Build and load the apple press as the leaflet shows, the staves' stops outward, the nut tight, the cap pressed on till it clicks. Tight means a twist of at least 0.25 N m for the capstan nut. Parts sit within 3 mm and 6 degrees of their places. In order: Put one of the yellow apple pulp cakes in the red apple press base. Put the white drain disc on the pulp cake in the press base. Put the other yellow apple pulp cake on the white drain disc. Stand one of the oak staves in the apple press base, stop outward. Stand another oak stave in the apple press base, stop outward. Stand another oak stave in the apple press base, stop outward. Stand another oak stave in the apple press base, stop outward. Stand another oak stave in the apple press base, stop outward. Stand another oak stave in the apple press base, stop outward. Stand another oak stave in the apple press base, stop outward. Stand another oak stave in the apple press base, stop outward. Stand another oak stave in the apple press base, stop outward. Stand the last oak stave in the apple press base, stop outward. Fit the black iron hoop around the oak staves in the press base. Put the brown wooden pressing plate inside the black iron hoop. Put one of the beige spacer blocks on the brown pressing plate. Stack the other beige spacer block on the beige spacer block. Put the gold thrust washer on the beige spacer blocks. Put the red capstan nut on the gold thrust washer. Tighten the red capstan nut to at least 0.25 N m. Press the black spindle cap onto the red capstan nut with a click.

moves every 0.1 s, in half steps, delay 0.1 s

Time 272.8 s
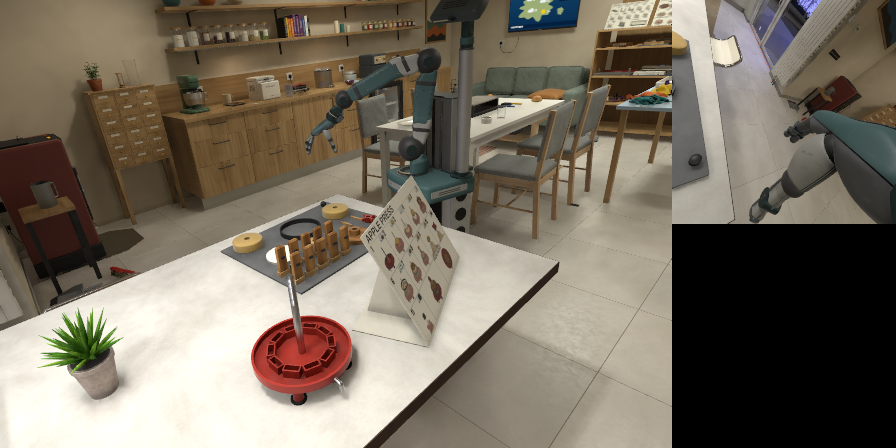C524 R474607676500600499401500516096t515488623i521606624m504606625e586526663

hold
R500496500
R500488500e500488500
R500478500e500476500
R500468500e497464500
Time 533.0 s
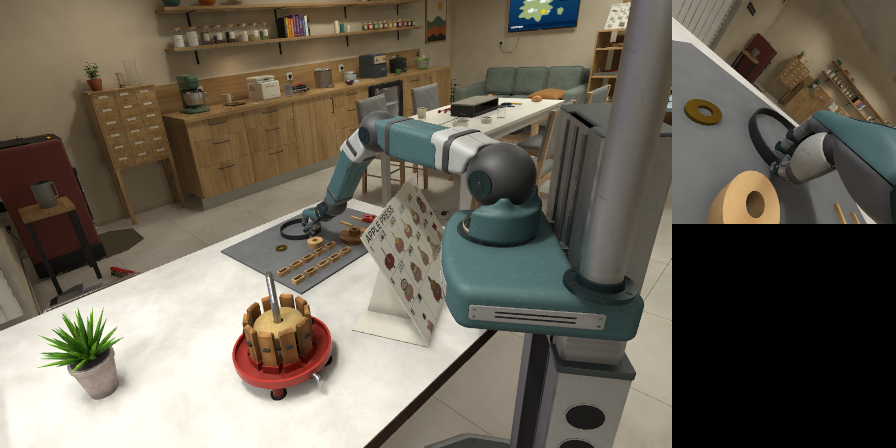C524 R461656576483595526449469580000t515538624i524553626m506553625e520551489

Rt504531484i496485493m499487492
Rt504529485m498486492
hold
hold
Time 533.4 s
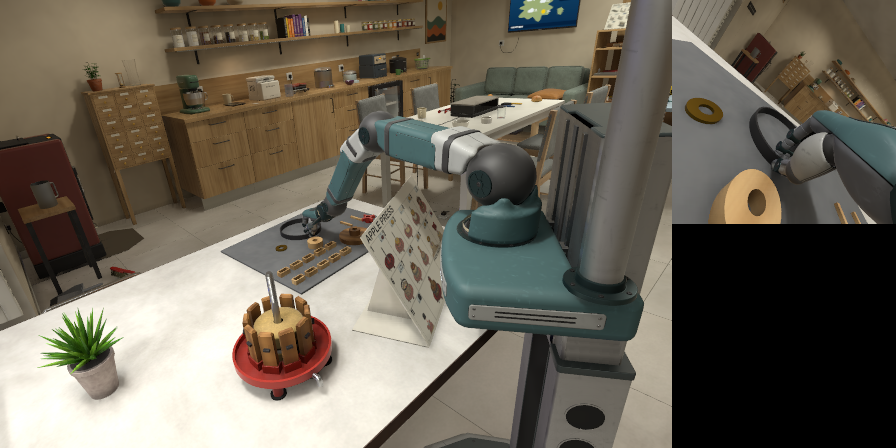C524 R461656575483595526449469580000t516541623i523552625m509553624e520551490

R500488500
R500472500
R500452500
R500438500
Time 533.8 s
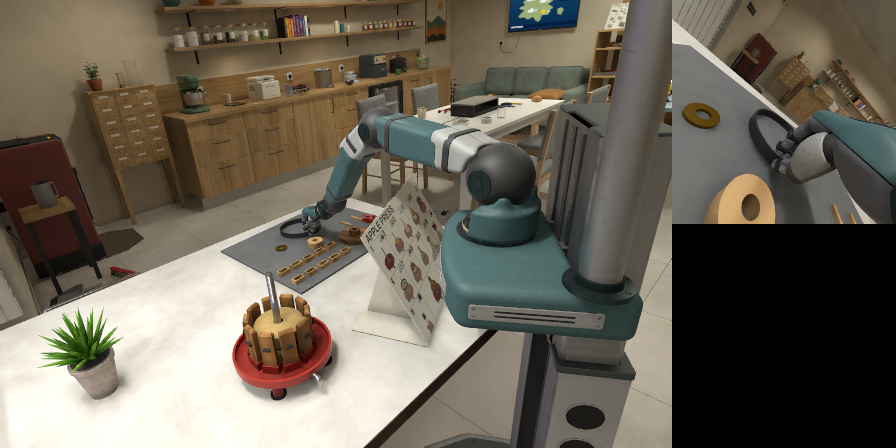C524 R461653575483595526449469580000t516541623i523553625m509553625e520549489

R500424500
R501412501
R501396501t504527486i497483492m496484490
R500382500
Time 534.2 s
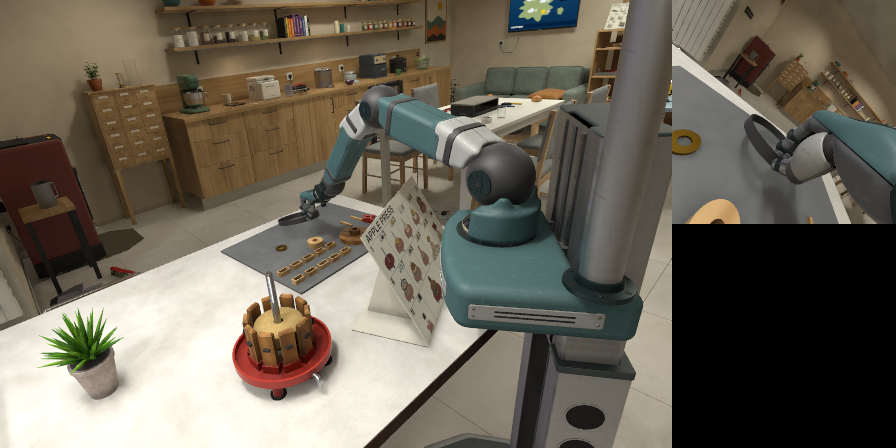C524 R461634575483595526449469580000t516542623i525553626m508554625e523532486

R499372501
R497366500i492487494
R500370500
R500378500
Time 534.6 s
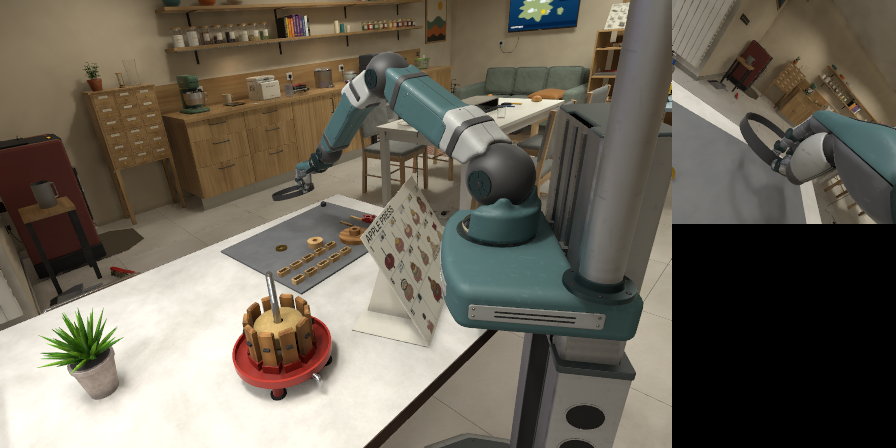C524 R461607575483595526449469580000t515542623i524553626m503555625e527516479

R500390500t504527487i496483492
R500402500
R500420500
R500434500t503526487i497480491m502485491
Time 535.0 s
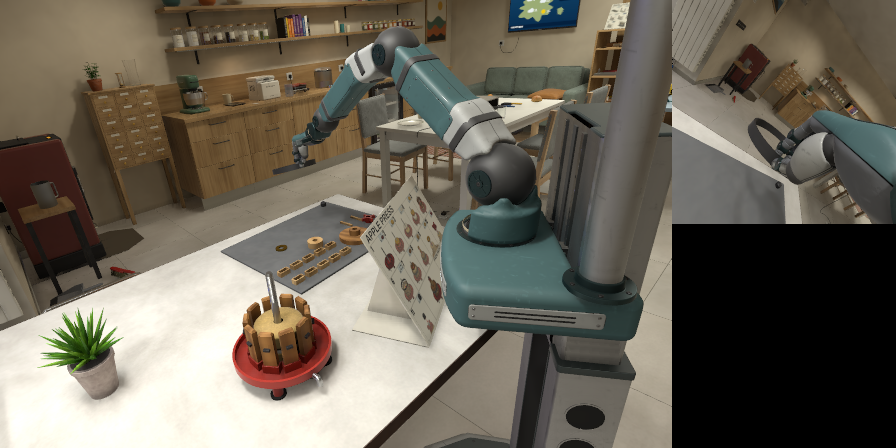C524 R461588575483595526449469580000t516542623i522555626m503554625e530508475

R500450500
R500464500
R500480500
R500492500
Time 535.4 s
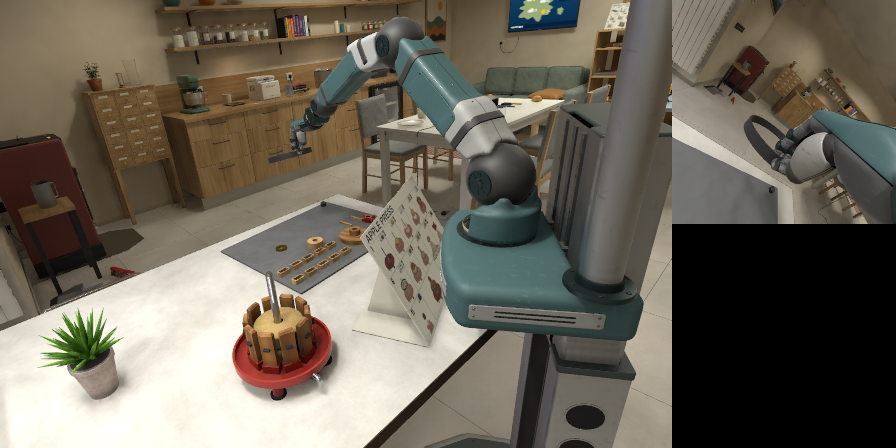C524 R461579575483595526449469580000t516542623i524554626m507554626e531504472

R500498500503500500500
hold
hold
Rt501525487i495482491m498484490 B499500500
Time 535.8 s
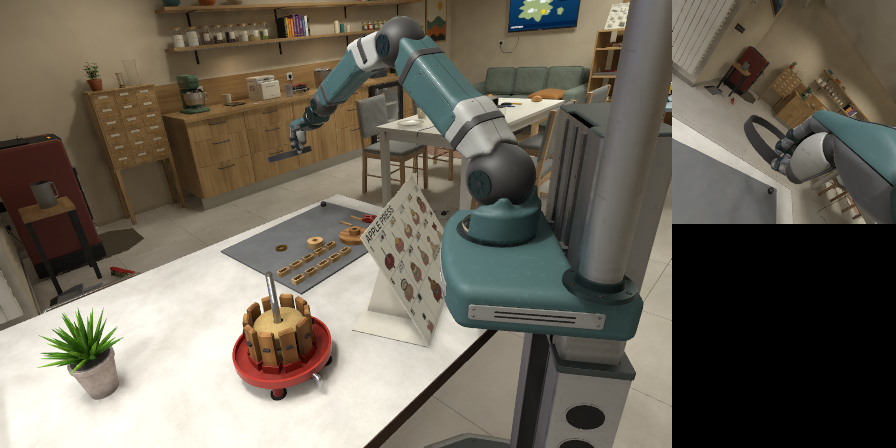C524 R461578575484595526449469580000t516542623i524554626m507554626e531503472

B492500500
B478500500
R504496498501500501500 B462500500
B451500501
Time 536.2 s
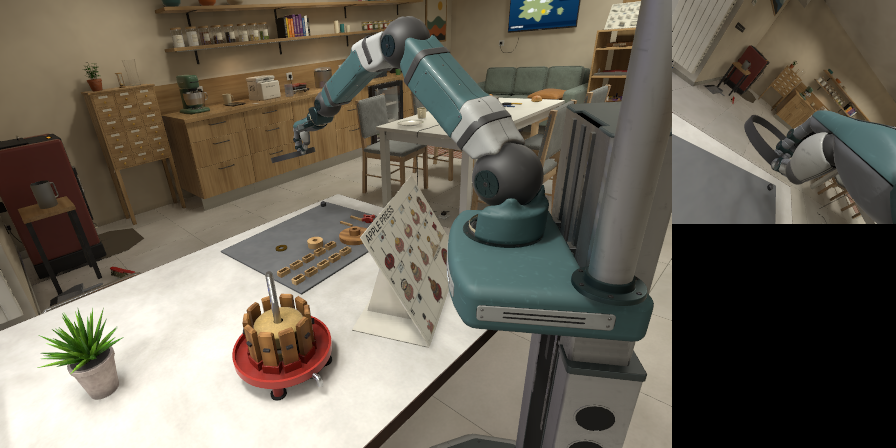C524 R466579574484595526449469580000t516542623i523554626m508554625e535503471

B444500501
B443500500
R500498500 B447500500
B455500500
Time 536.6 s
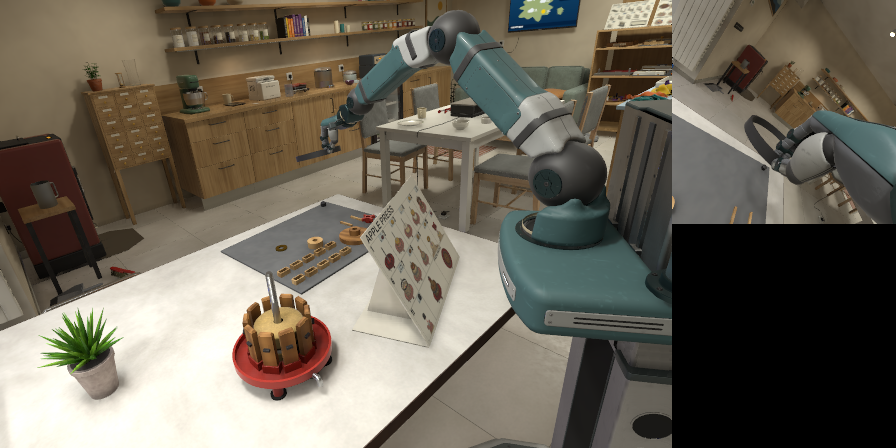C524 R489579568483595526449469580000t516542623i523554626m508554625e557504465

B468500500
B485500500
hold
Rt502525488m497483489
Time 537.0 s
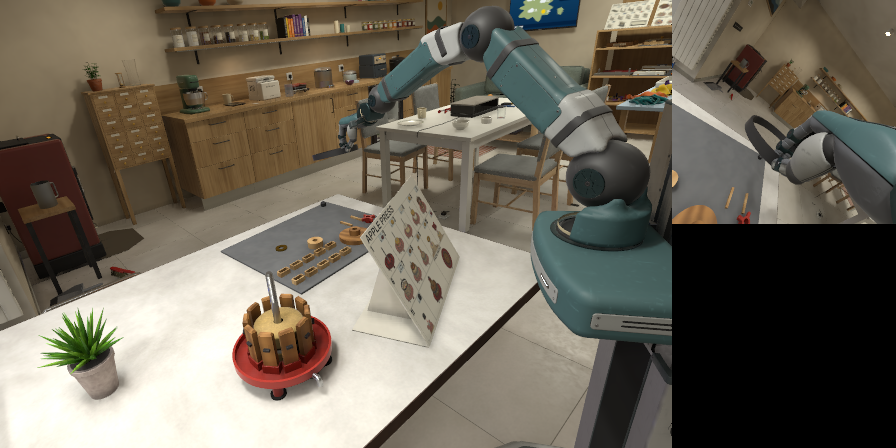C524 R500578565483595526449469580000t516542623i523554625m508554625e570503462

hold
hold
hold
hold
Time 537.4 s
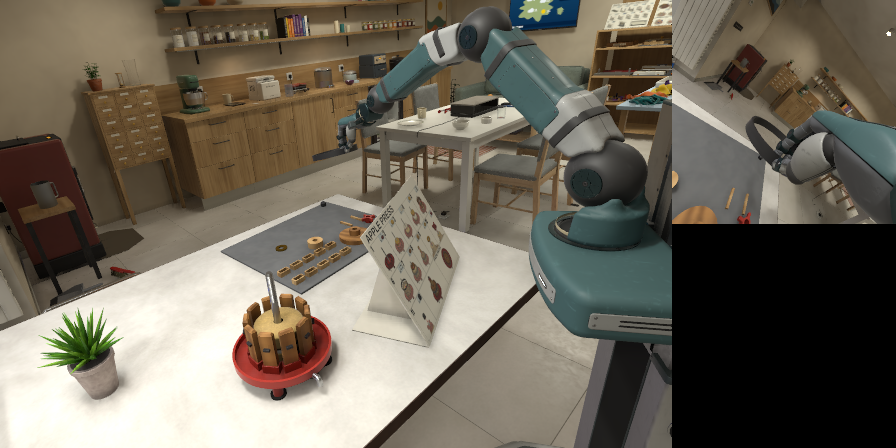C524 R500578565483595526449469580000t515542623i523554625m504554625e570504462

hold
hold
R497500479501498501500
R492502455501496501500
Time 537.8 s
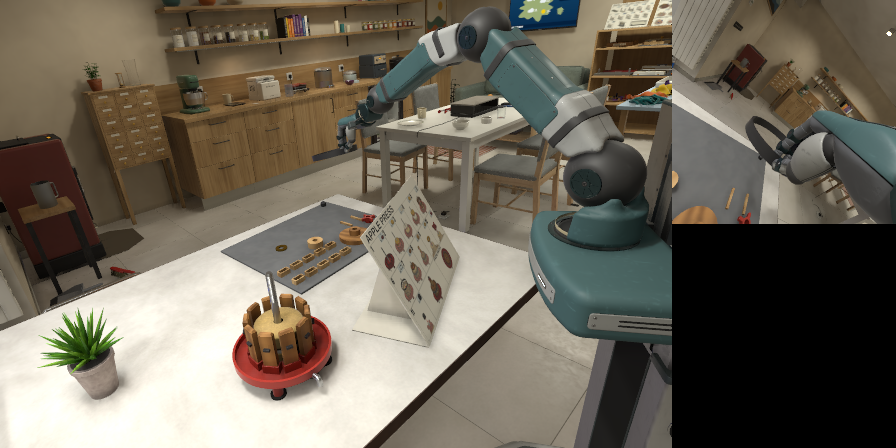C524 R499579564483595526448469580000t515542623i523554626m504554625e570503461

R487504427501492501500
R486506407501490501500
R482510396500488500500
R481510392500486500500
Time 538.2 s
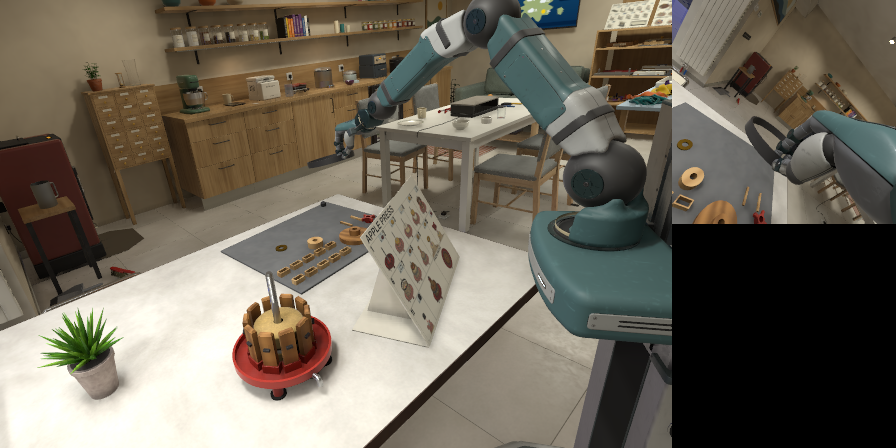C524 R496580546481595526443468576000t515542623i523554625m504554625e571495452

R481510389500486500500
R481510389500486500500
R479510388501484501500
R478510389501484501500
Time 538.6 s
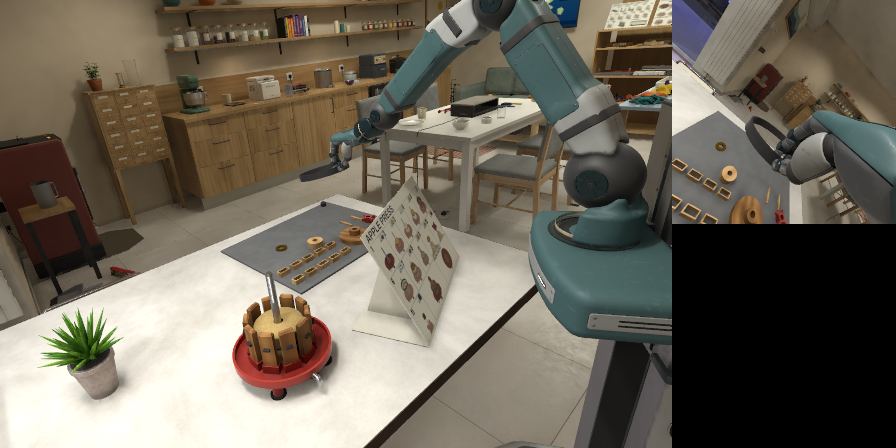C524 R493583526479595524437468570000t515542623i523554625m504554625e572490445

R479510388500484500500t502524489
R479510388500482500500
R479510388500482500500
R478510389499482501500
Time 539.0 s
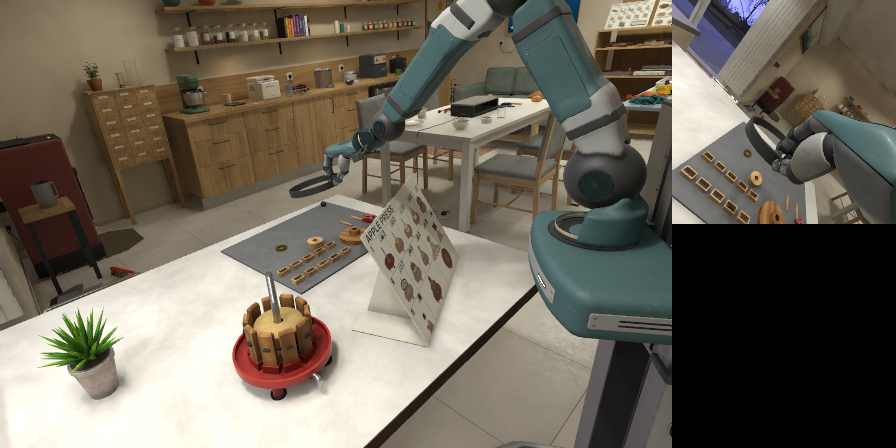C524 R489585503475594522428467561000t514542623i523554625m504554625e574485436

R478510389499480501500
R478510387500480500500
R478510387501478501500
R478510387500478503500
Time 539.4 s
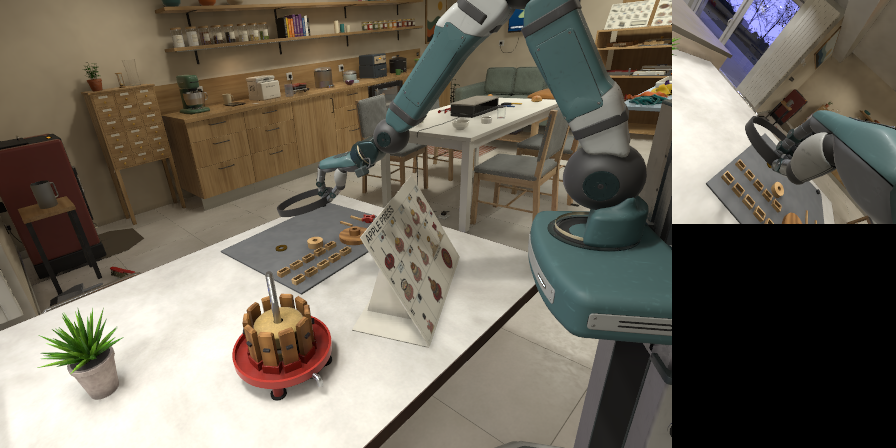C524 R485588478472594518419467549000t514542623i523554625m504554625e575482426

R478510387499478501500
R478510387499478501500
R478510387499476501500
R478510387500476500500
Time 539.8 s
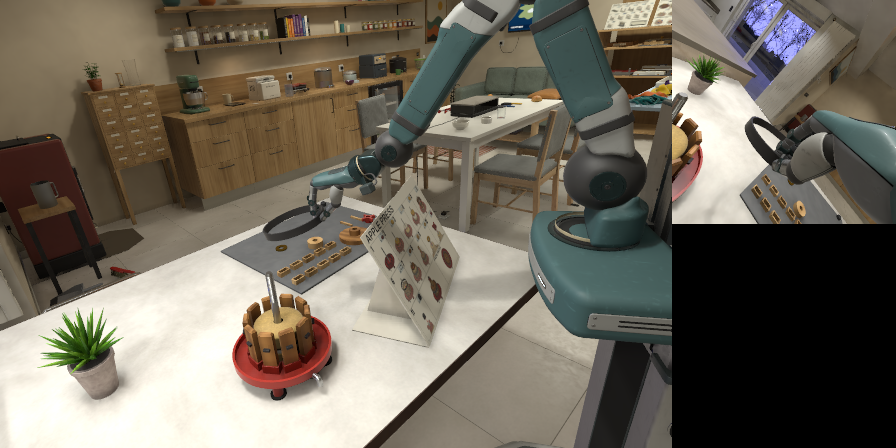C524 R481590458469594514414466537000t514542623i523554625m504554625e574481422

R479510385500476503500
R479510388500476503500
R479510394499478501500
R481510403499480501500
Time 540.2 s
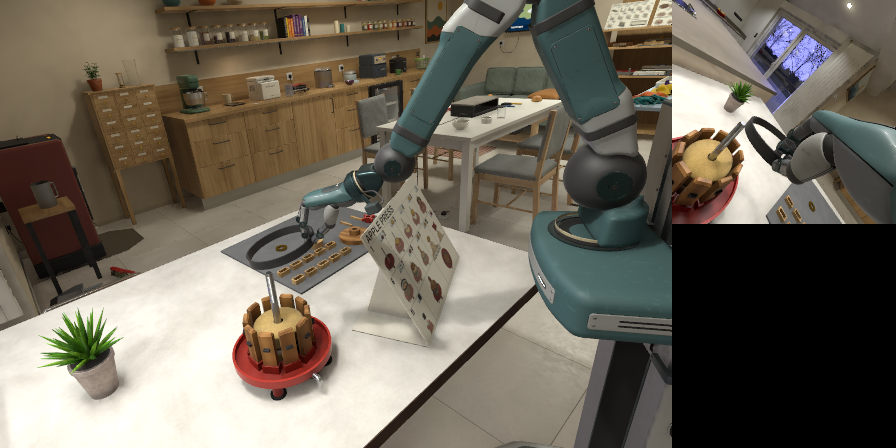C524 R477592435467594509408466522000t514542623i523554625m504554625e573481416

R485516423499484501500
R490528445500488500500
R494546468
R498562487
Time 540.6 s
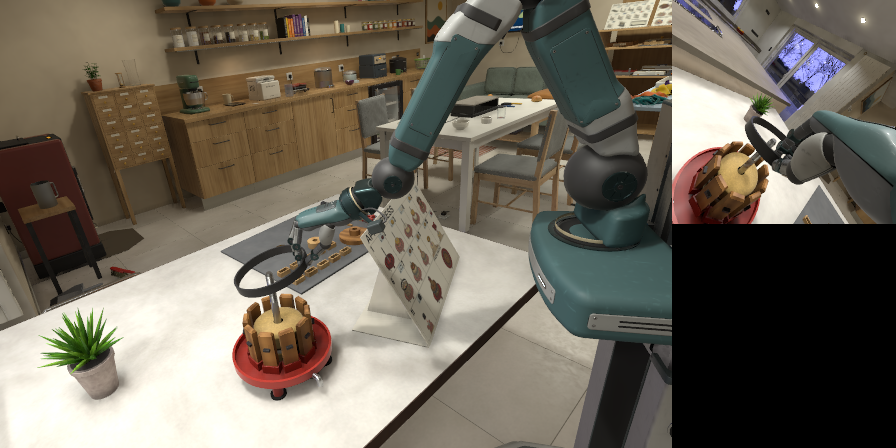C524 R475597421467594505407466512000t514542623i523553625m504554625e568483413

R498574496500500503500
R500574497
R501564499
R501548499
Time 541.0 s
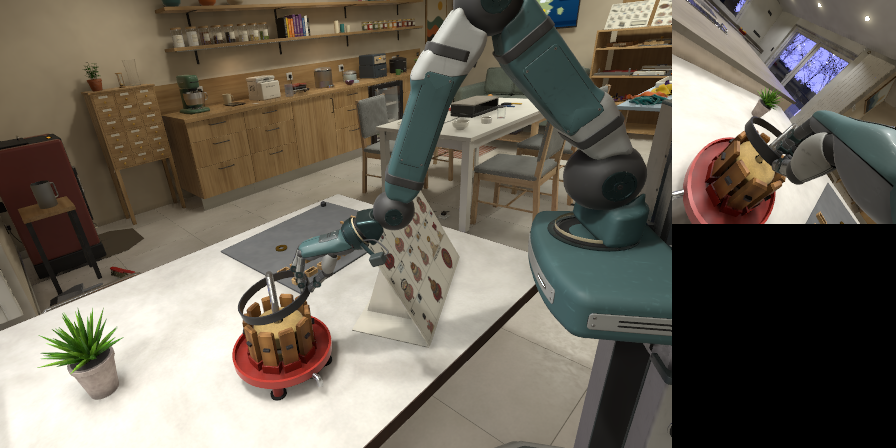C524 R474612420466594504407466512000t514542623i523553625m504554625e555490414

R500526500t501524489
hold
hold
R503498500
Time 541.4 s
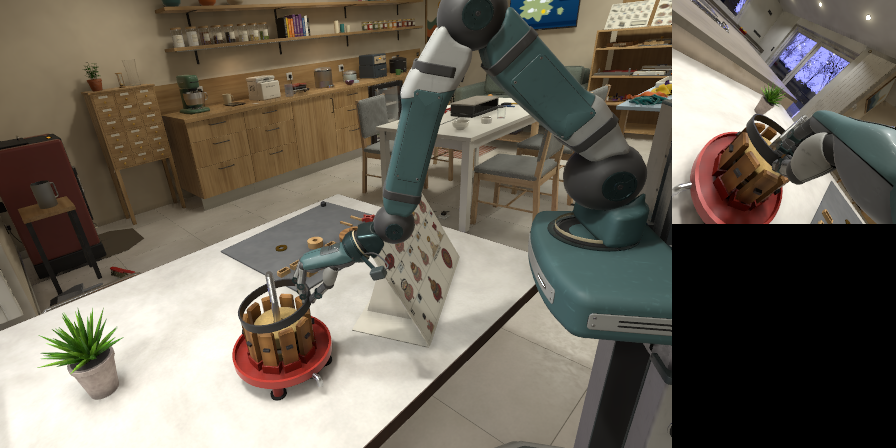C524 R474617420466594504407466512000t514542623i523553625m504554625e549495415

R503498500500500500500
R500498500
hold
hold
